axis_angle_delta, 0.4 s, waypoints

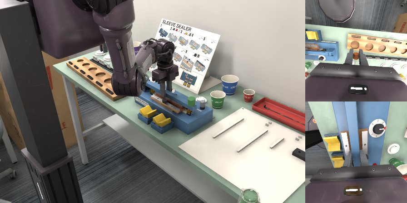R 444 -20 99, 0 -1 -100, 100 -6 0, 22. L 358 294 248, 0 0 -100, 5 100 0, 17. Base. Camera -369 -870 779, 56 65 -52, 73 -68 -6

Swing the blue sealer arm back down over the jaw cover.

right position: -0.1 0.0 -0.1; rotation: -0.16 -0.47 -0.87 0.2; gripper: 0.0
left gripper: 0.0
base: 0.0 0.0 0.0
